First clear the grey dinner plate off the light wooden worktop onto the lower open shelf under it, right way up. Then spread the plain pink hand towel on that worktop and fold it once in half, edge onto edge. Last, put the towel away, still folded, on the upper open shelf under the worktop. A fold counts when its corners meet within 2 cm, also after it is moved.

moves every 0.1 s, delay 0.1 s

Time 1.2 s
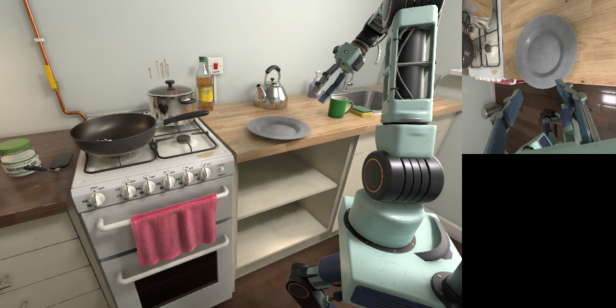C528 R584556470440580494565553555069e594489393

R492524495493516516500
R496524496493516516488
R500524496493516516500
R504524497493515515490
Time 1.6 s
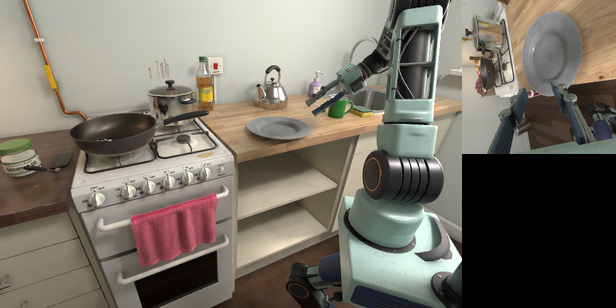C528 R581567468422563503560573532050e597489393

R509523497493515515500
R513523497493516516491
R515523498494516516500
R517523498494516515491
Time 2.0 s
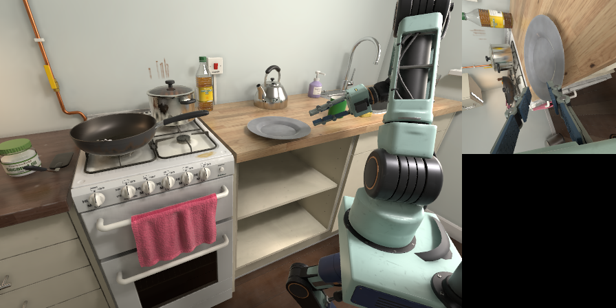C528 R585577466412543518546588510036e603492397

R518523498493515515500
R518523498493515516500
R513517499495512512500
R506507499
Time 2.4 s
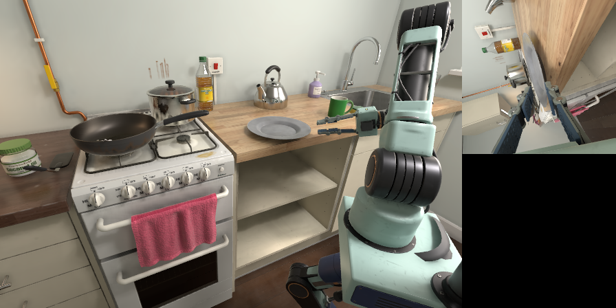C528 R593588466410525536524597492028e613500405

hold
hold
R490505505
R481510510
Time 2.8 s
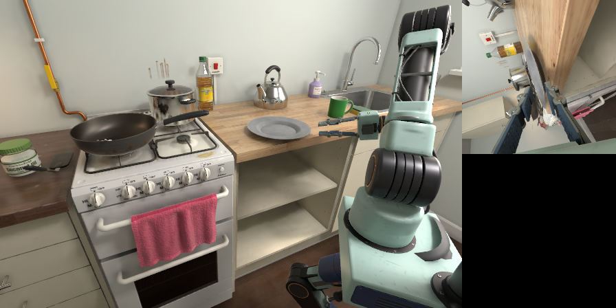C528 R594588466411524538522597491028e614501406

R478510511
R480505510
R481502509
R482501508
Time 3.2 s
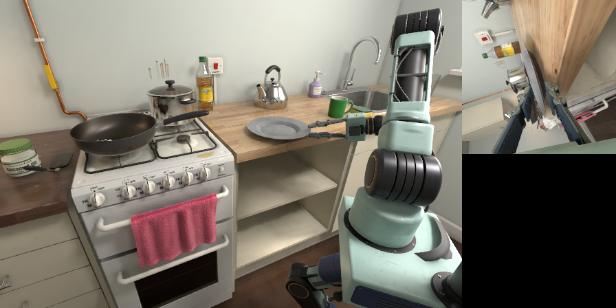C528 R584592470410524537522597491028e612503409

R482500507
R482500507500500500486
R489502505
R497504502500500500474
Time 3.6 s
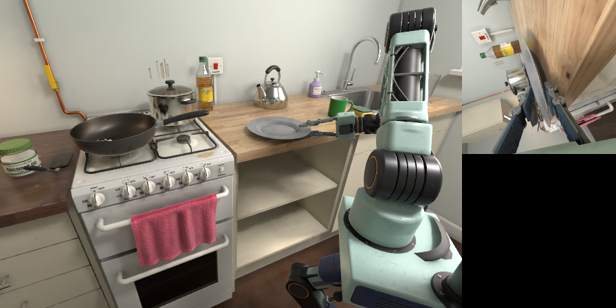C528 R577592473410524537523597491022e608502409

R500503500
R500503500
hold
R500498500500500501500
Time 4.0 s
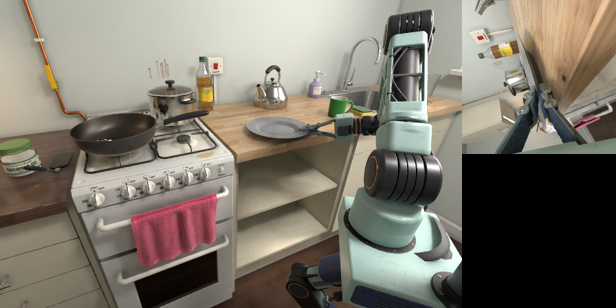C528 R577594473411525537523597491004e608503410

R500489500500500503500
R500480500501500505500
R501475499503500507500
R500473499504500508500
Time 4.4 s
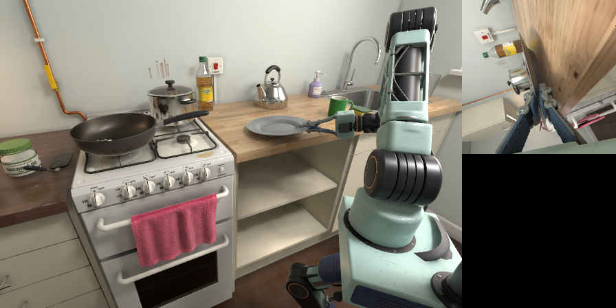C528 R577589474410522537520598491005e608502409

R500473500504500509500
R500476500503500508500
R501484500
R500494499
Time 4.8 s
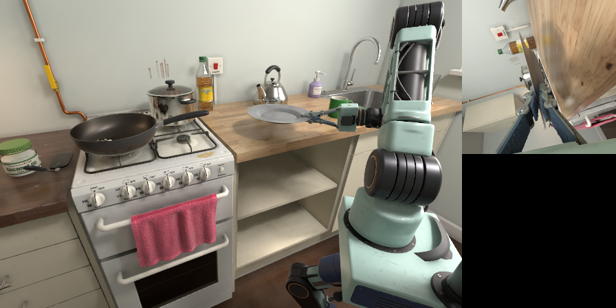C528 R577578474408512538511599495005e608499406

R500498499501500503500
hold
R503499498502500503500
R519499487502500503500
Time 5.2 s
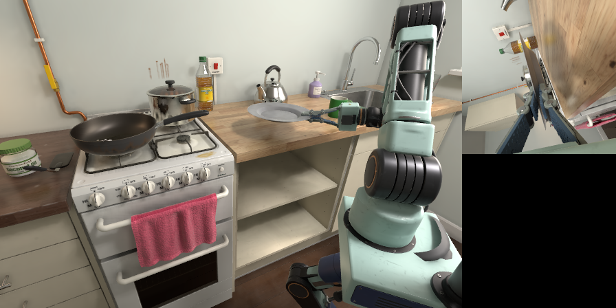C528 R577578473408511538510599495005e608499405

R537499474502500504500
R546498467
R545499468501501504500
R544500470e531504487
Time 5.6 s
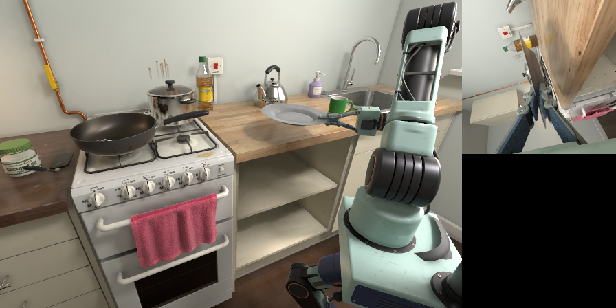C528 R592578463408509538508600497005e615500404

R546501470501500503500e540504478
R547501471e542506475
R548503472e542509473
R548505473e542512471
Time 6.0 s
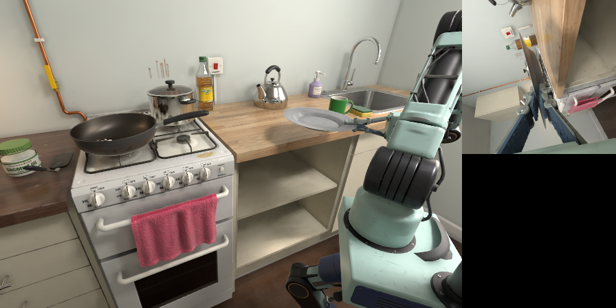C528 R613579450408508538507600497005e630502396

R548505475e540515471
R549506476e534517478
R549506476e528519485
R548506477e529521481
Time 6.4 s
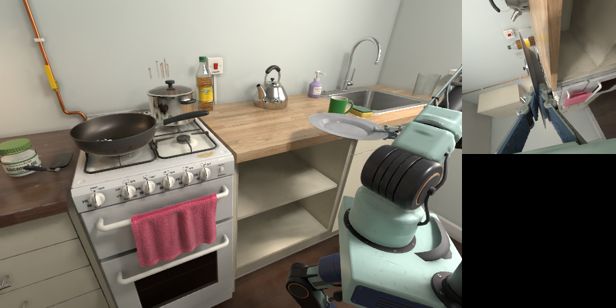C528 R635582439408508538507600497005e647508385

R545506478e527522481
R527504487e515514489
R507501497
hold
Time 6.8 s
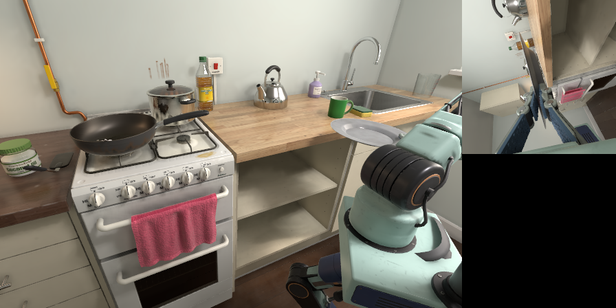C528 R650584431408508538507600497005e657517379

hold
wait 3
R499498500
hold
hold
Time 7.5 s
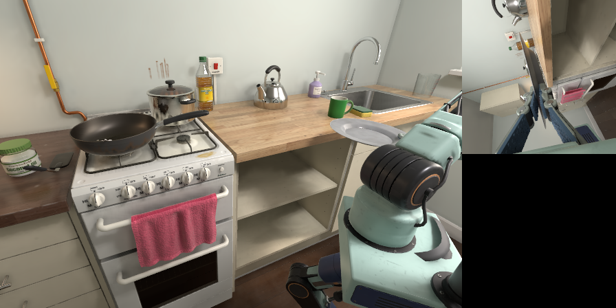C528 R650584432408507538507600497005e657516379

hold
R500500500
R500504500e500505499
R500509500e500510499
R500513500502500503500e500515499
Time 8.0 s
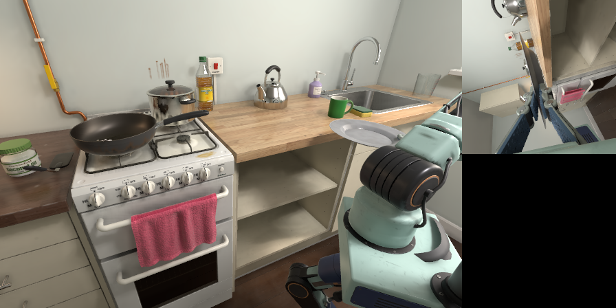C528 R650586432408508538507600497005e657517379

R500517500e501519500
R500522500501500503500e502521500
R500521500e501520499
R500518500e500519499
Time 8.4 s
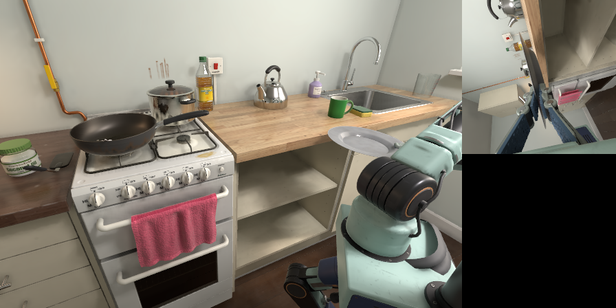C528 R650595432408507539507600497005e658525379

R500514499e499517498
R500516499e500518499
R500517500e500518499
R500516500e500518499
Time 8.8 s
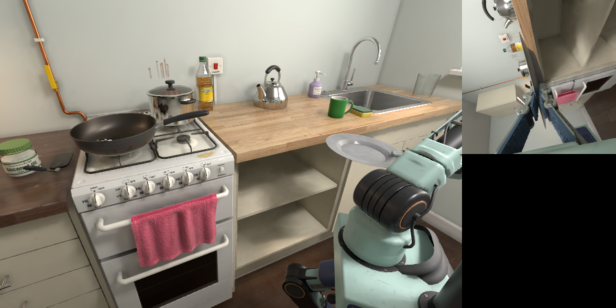C528 R650603432408507539507600497005e658533379

R500516500e500518499
R500516500e500518499
R500517500e500519499
R500517500e500519498
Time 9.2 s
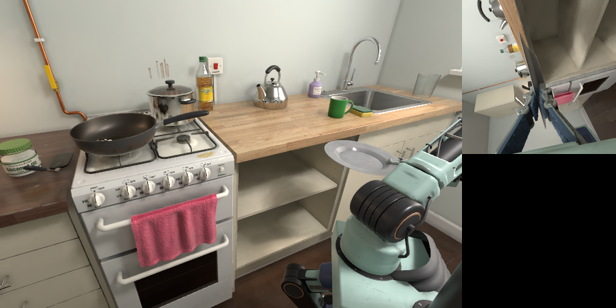C528 R650610432408507539507600497005e658541379

R500517500e500518498
R500517500e500518499
R500516500e500518499
R500516500e500518499
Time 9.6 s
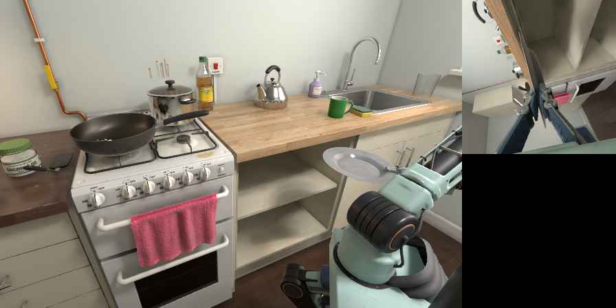C528 R650619432408507539507600497005e658549379

R500515500e500517499
R500515500e500517499
R500516499e500518499
R500517499e500519499
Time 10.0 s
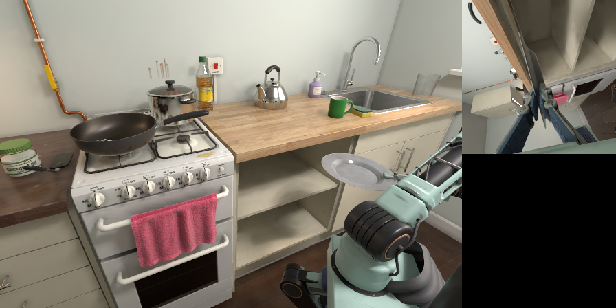C528 R650626432408507539507600497005e658557379

R500517500e500518499
R500516500e500518499
R500517500e500519499
R500516500e500518498
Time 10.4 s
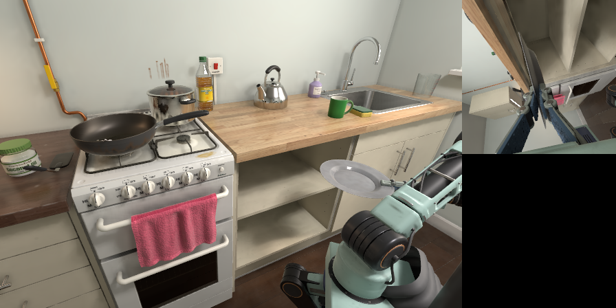C528 R650634432408507539507600497005e658565379

R500514500e499516498
R500508500e498513498
R500503500e498507498
Re500503499
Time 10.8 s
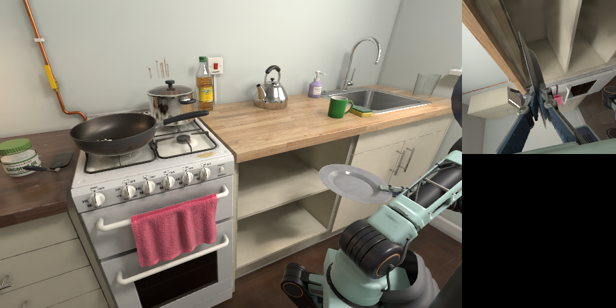C528 R650639432408507539507600497005e657571379

hold
hold
hold
R500521506
R499543513501501502500
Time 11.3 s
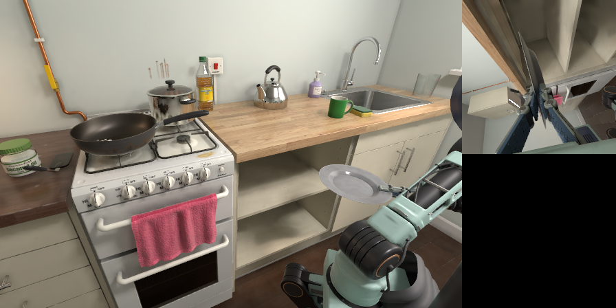C528 R650640432408507539507600497005e657572379

R499552516501502503500
R498550515501503502500
R498549514501502502500
R499550514501502502500
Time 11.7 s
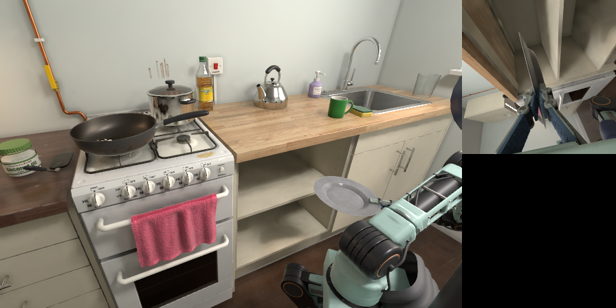C528 R649663438409507541506600497005e664586385

R499550515501502502500
R498550515501502502500
R496548515501502502500
R494547515501503502500
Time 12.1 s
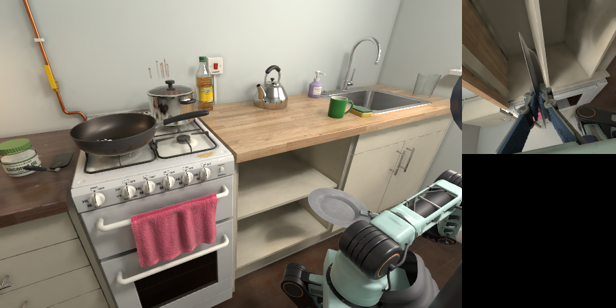C528 R648686445410507543506600497005e668606390

R490546515501504502500
R486545515501504502500
R482544516501505501500
R479542516501505501500
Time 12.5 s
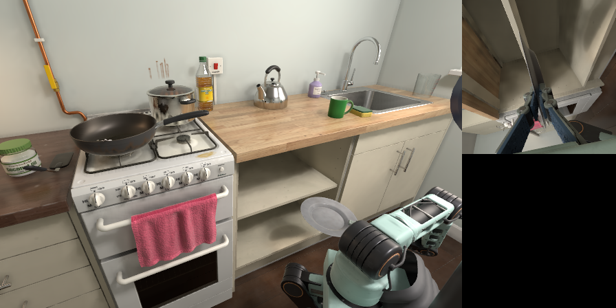C528 R643707451412507547506600497005e669624393

R475541517500505502500
R473540517501505502500
R472538516501506501500
R471536517501506502500
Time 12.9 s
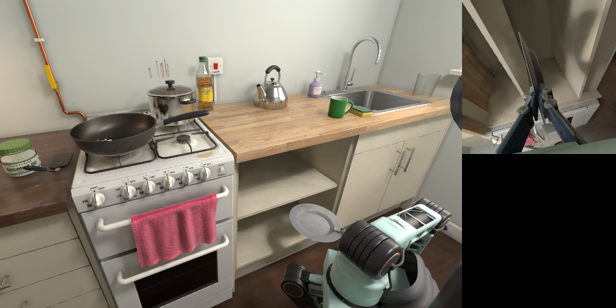C528 R632726459417508555506600496005e666638396

R468535518501506502500
R466533518501506501500
R464530519500506501500
R463527519500506502500
